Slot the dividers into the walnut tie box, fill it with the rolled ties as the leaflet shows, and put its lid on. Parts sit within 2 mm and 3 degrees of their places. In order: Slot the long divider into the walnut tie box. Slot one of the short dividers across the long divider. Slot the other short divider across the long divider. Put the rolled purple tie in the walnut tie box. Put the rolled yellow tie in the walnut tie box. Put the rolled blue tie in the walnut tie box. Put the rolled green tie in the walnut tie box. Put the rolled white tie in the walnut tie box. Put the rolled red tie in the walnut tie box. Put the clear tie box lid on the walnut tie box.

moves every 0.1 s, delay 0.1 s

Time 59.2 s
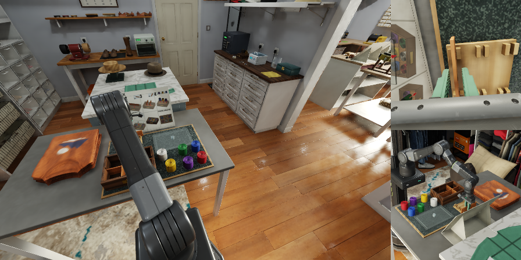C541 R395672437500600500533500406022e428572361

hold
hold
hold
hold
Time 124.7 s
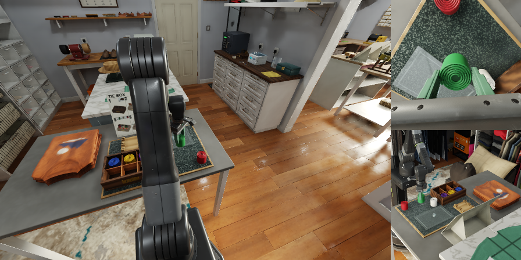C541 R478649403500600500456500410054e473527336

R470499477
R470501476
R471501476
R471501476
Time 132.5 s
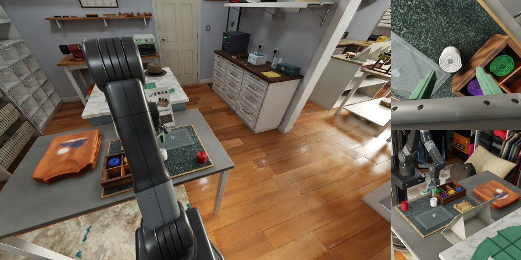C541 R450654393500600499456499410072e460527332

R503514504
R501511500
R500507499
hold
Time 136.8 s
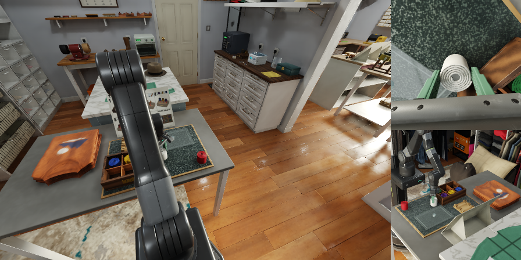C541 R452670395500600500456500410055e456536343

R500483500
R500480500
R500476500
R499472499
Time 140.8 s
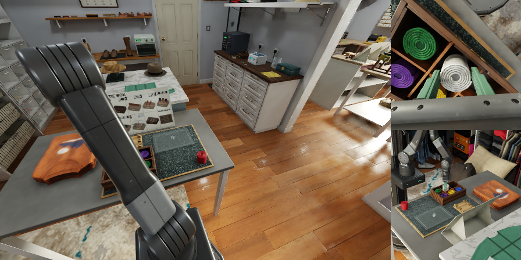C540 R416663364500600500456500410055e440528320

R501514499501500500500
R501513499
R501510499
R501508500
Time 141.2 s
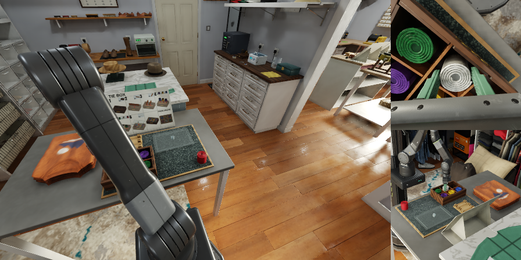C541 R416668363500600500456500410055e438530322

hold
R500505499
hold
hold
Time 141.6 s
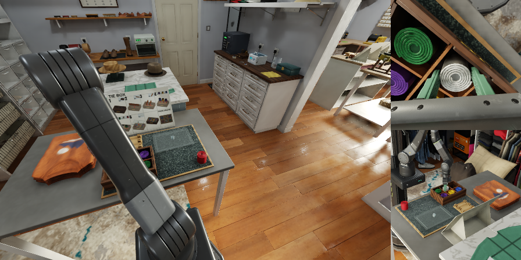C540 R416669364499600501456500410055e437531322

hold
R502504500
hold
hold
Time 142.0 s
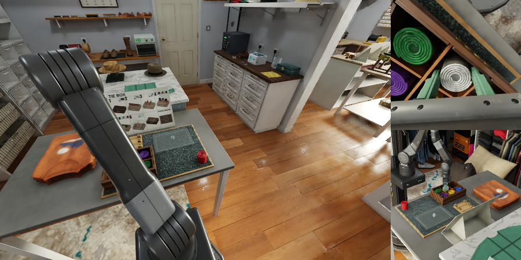C540 R416669363500600500456500410055e437531322

hold
R500504499500500500514
R500504499500500500505
hold
hold
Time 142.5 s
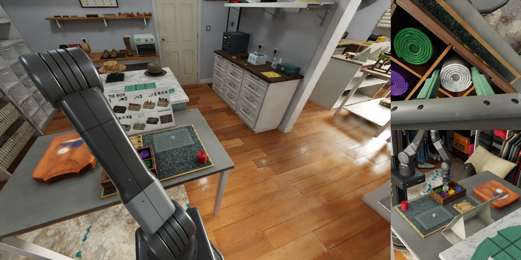C540 R416669363500600500456500410055e437531322

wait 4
R501504500
R501502499
R501500499
R501498499
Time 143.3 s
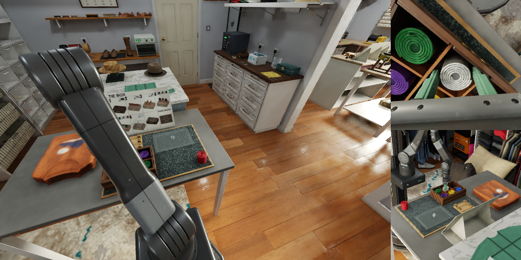C540 R416668363500600500456500410060e438531322

R501493499
R501492500
R500487501
R502486500
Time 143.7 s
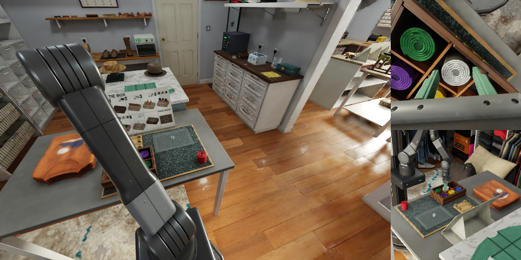C540 R416664363500600500456500410060e440529320

R503486499
R504482501
R511487503
R518491505
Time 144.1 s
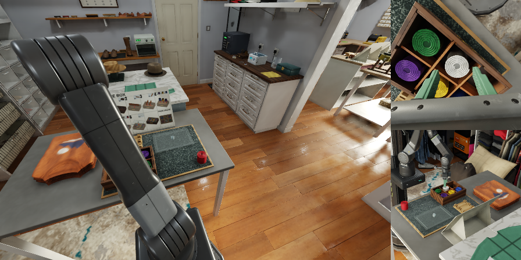C540 R417655364500600500457500410060e445525316

R524496507
R528501508
R531504508
R532505508
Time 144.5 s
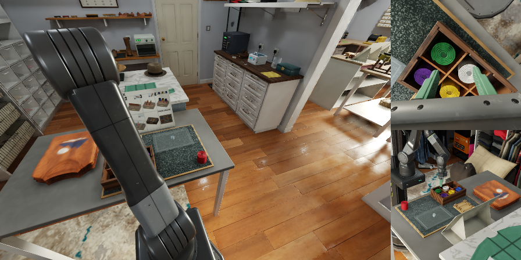C540 R428652367499600500457500410060e452522315

R533505508
R532505509500500500505
R532505509
R533505509
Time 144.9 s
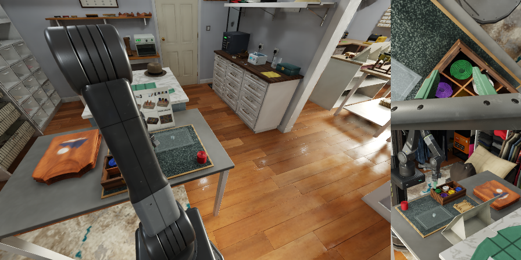C540 R442652371499600500456499410060e458521317

R532505509
R531505509500500499513
R531505509
R532506509
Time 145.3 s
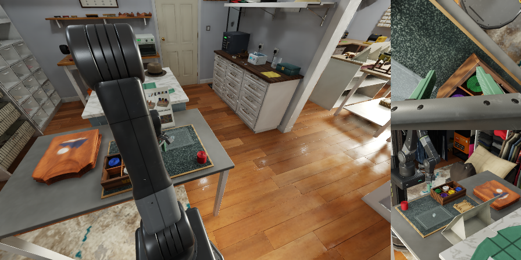C541 R456653376499600500457499410073e464521320

R532505508
R531504508
R531504508
R532505508
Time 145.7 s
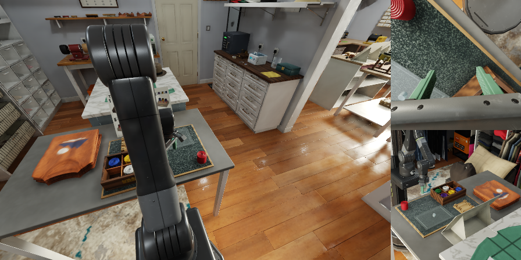C541 R470653379499600500457499410073e469521323

R532504509
R532504509
R532505509
R531505509
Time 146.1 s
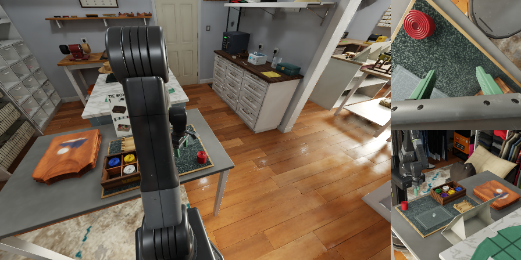C541 R484653384499600500457499410073e475522327

R530505508
R530505507
R528505506
R525504506
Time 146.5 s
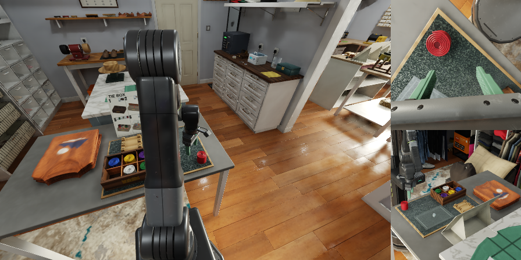C541 R498653387499600500457499410073e481524330

R523505506
R521507505
R517510504
R512513502
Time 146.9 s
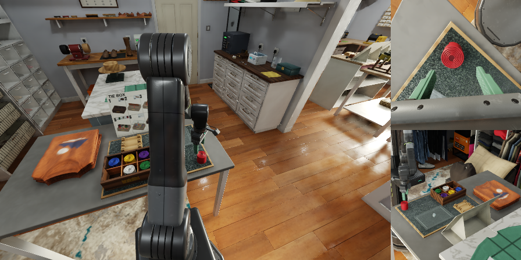C541 R508654390499600500457499410073e486526333

R507515501
R503515501
R501513500
R500511499
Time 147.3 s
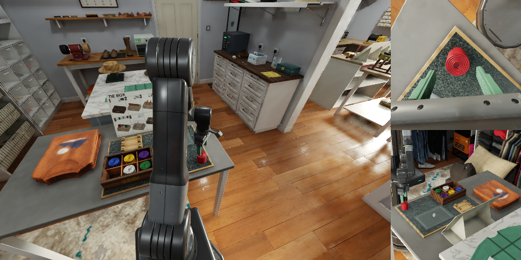C541 R511658391500600500457499410073e488528338

R499509499
R499507499
hold
hold
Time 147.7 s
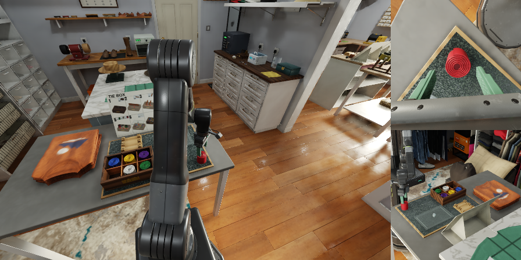C541 R511660391500600500457500410073e488529339

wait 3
R499505498
hold
R499504499
hold
hold
R499507499
R499511499
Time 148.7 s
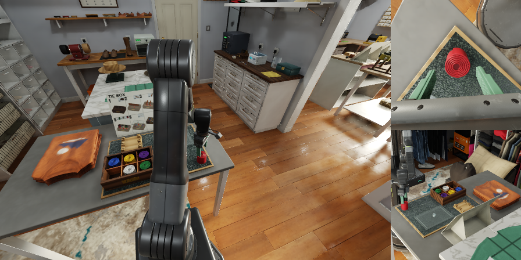C541 R510660391500600500456500410073e488529339

R499517499
R500520498
R499522498
R499521498
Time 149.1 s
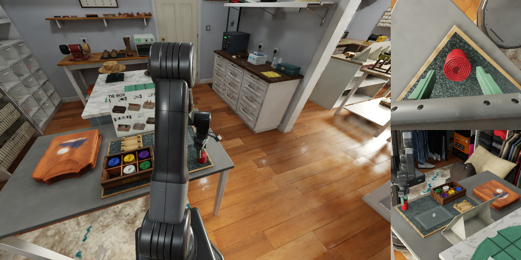C541 R510664391500600500456500410073e489531343

R499517498
R500512498
R500506498
hold
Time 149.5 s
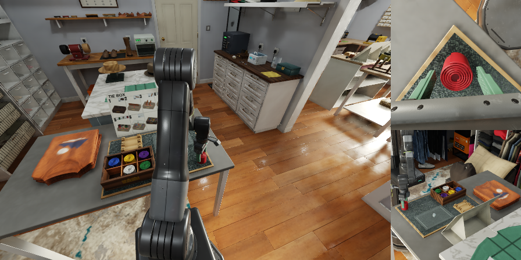C541 R510671390500600500456500410073e489535348

R499500499
hold
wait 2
R500499499
R500498499
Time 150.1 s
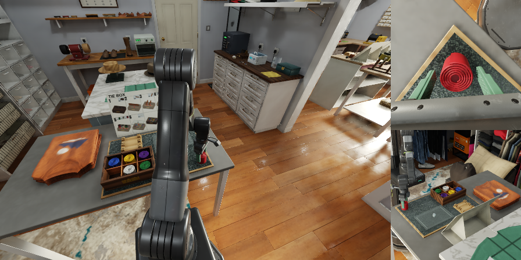C541 R510672390500600500456500410073e489535348

R500498499
hold
hold
R499500499500499500460
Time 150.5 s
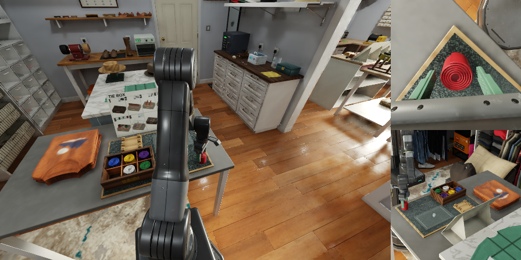C541 R510671390500600500456500410073e489535347

R499500499500499500460
R500500499500500500460
hold
hold
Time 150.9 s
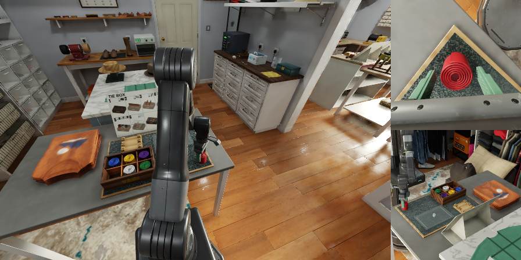C541 R510671390500600500457499410073e489535347

R499501499
R499501499501500500460
R499501499501500500490
R500502500501500500490
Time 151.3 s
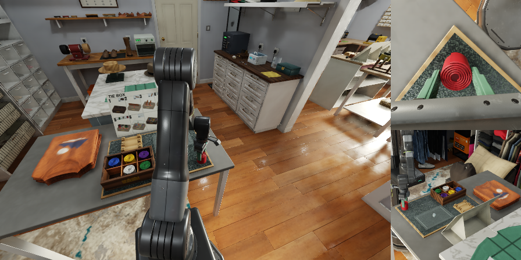C541 R510671390500600500457499410055e489534346

R500501499500500500490
hold
hold
hold
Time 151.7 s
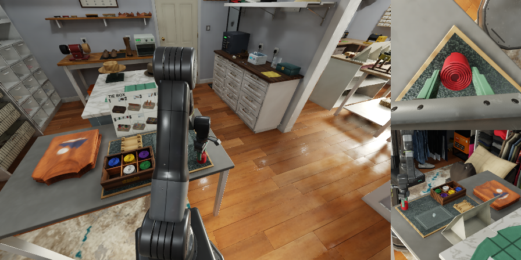C541 R510671390500600500457500410055e489534347

hold
hold
hold
hold
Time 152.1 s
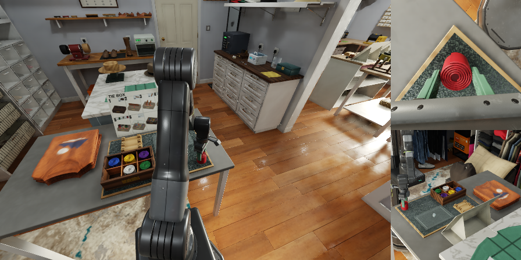C541 R510671390499600499457499410055e489534346

hold
hold
hold
R500500499
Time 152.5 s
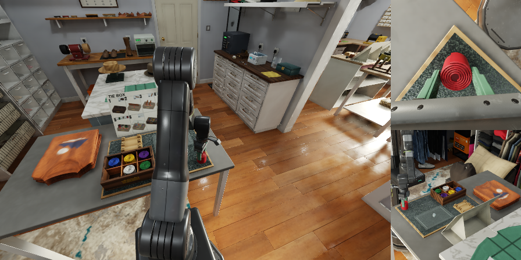C541 R510671390500600500457500410055e489534347

R500501499
R500496500
R500494499
R500489499
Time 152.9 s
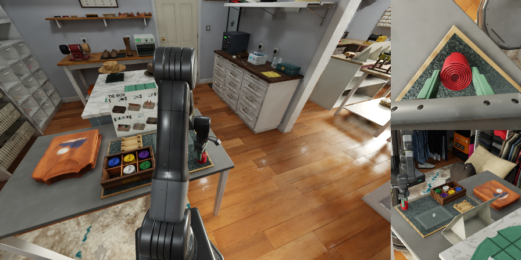C541 R510670390499600500457500410055e489534346

R499487498
R499485499
R499483499
R499480499
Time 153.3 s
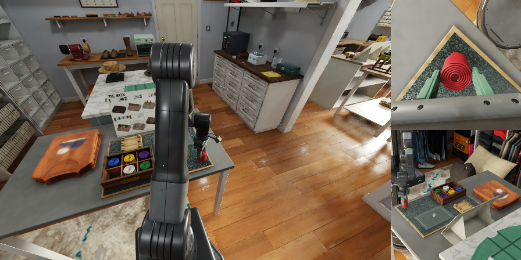C541 R510664390500600500457500410055e489531342

R499478498
R498476497
R494475496
R484479494
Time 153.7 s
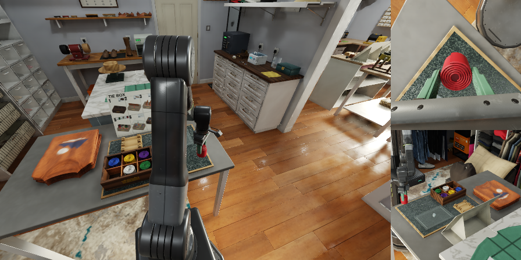C541 R510656390500600500457500410055e488526334

R475487492
R468495490
R465503488
R463505489
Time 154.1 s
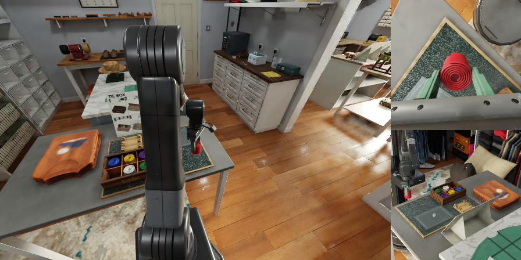C541 R502646388500600500457500410055e483522326

R462505489
R462505488500500500500
R462505488
R463505488
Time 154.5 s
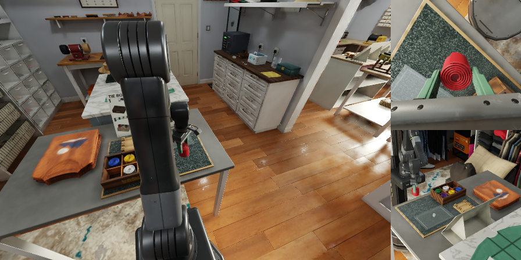C541 R483646382500600500457500410055e476520321

R463505489
R463505488
R463504488
R463503488
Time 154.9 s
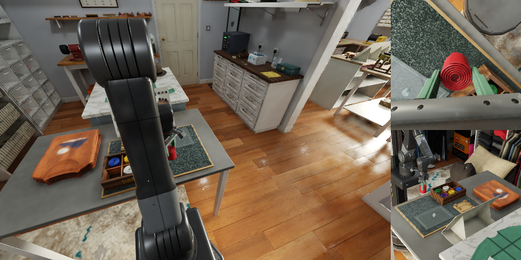C541 R467647377501600500457500410055e470519317

R463503488
R463504487
R462505487
R462506488
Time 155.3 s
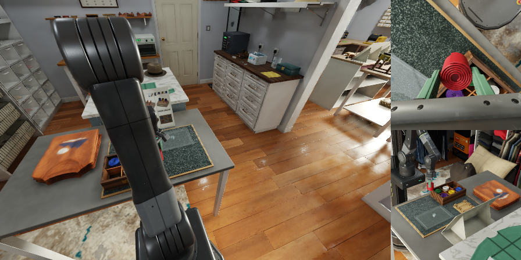C540 R452646373501600500457500410055e464519313

R463506489
R463505490
R463505490
R463505489
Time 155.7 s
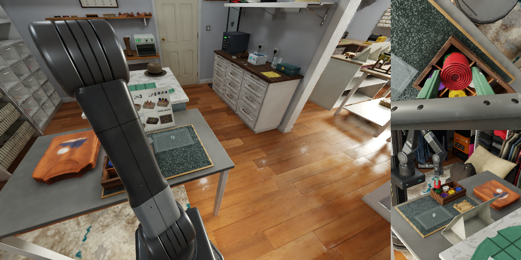C540 R433647367501600500457500410055e458519312

R464504489
R464504489
R465505488
R467505489
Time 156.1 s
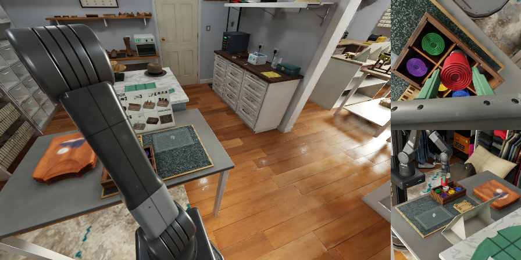C540 R417647363501600500457500410055e451521310

R470505490
R472507491
R475509492
R483515494
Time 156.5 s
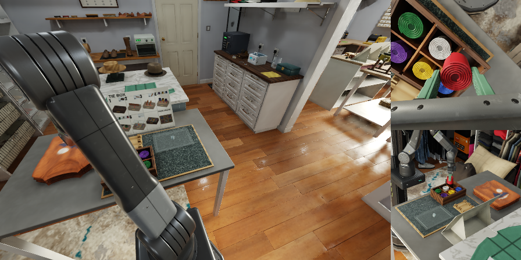C540 R403647358500600500457500410055e444523309

R491521496
R497523499
R500522499
R501519499
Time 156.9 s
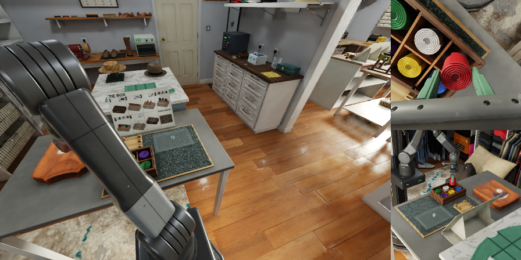C540 R397654357500600500457500410055e438526311

R501517499
R501515500
R501513499
R501509499
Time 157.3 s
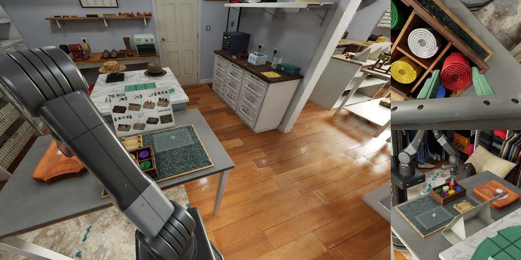C540 R397660357500600500457500410055e434529313

R501507500
hold
hold
hold
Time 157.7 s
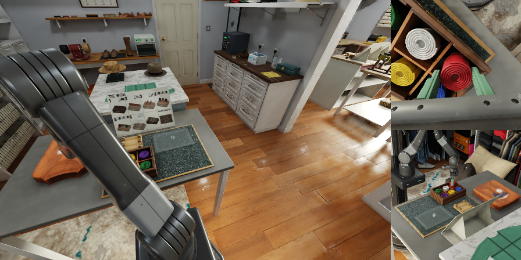C540 R397662357500600500457500410055e433530314

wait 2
R502506500
R502507500
hold
R502505499
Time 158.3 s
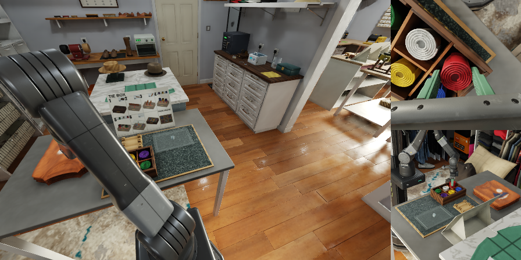C540 R398662357500600500457500410055e433530314

hold
hold
R500506500
R499509500500501500500
R499512501
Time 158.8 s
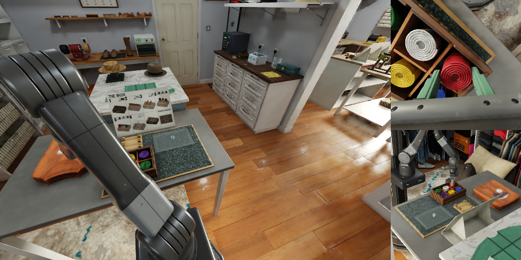C540 R398663357500600500457500410055e432530315

R499513502
R499513501
R500513500
R501512499
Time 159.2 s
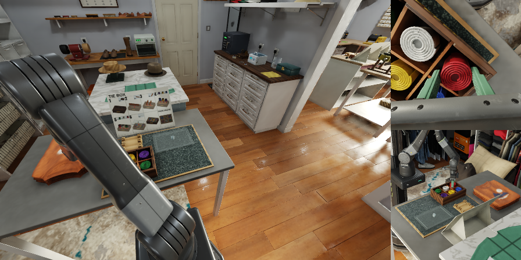C540 R397666357500600500456500410055e430533316

R501509499
R501506500
R502503499
hold
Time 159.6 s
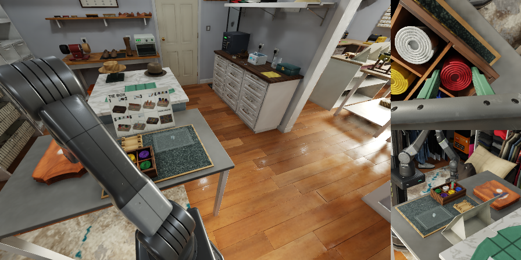C540 R397669357500600500456500410055e428534317

hold
R501504500500500500515
R501504500500500500505
hold
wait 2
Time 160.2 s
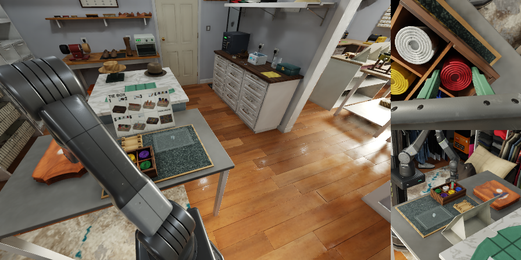C540 R397669357500600500456500410056e428534317

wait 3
R501503500
R501502500
R501499500
R501497499
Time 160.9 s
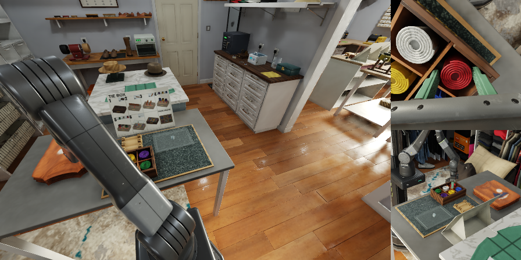C540 R397668357500600500456500410060e429534317

R502494499
R501489500
R502487499
R501483500
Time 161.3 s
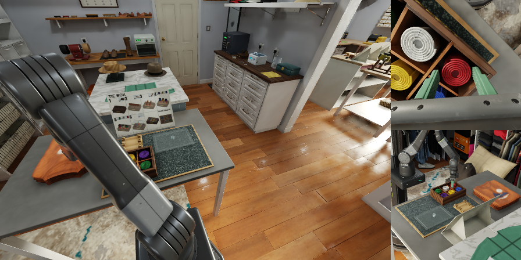C540 R397666357500600500456500410060e431532316

R504481502
R508482506
R513486513
R518491519
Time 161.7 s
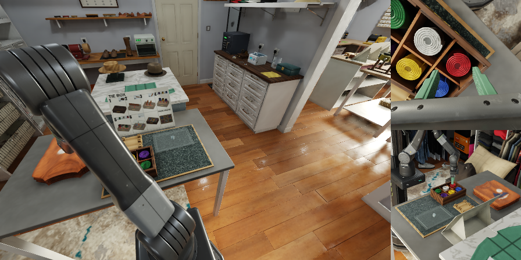C540 R398656358500600500456500410060e437527313

R521500522500503500500
R522503524501505500500
R522506525500507500500
R523506526500509500500
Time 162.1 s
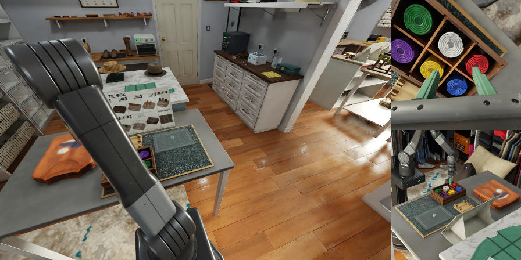C540 R407652368500600500453500412060e442526316

R524505526500509500500
R524504526501509500494
R524504527501510500500
R524503527500510499500
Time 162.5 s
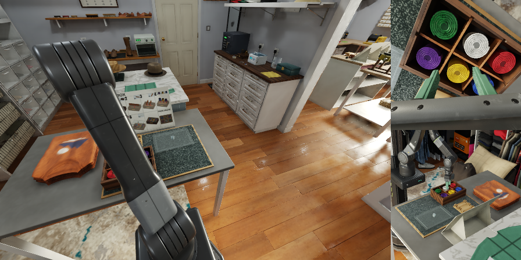C541 R416653379500600500443500418060e445528323

R524504526500509500500
R524501526500509500493
R524500526501510500500
R523500527501510500500
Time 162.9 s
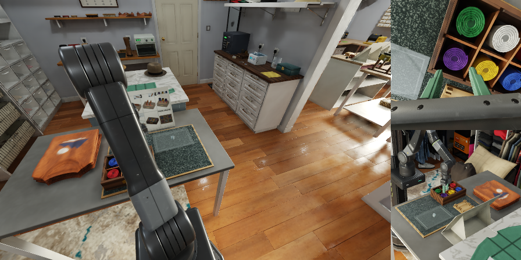C541 R427654392500600500430500429047e449530331

R523501527500509500500
R524502527500509500500
R524501527501509500500
R524500526500509500500
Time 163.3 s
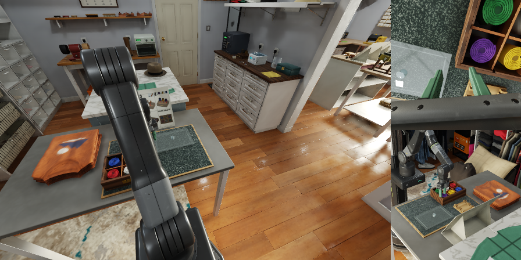C541 R436654403499600500421500438047e453533338

R524499526500509500500
R524500526501510499500
R524500526501510499500
R523501525500509500500
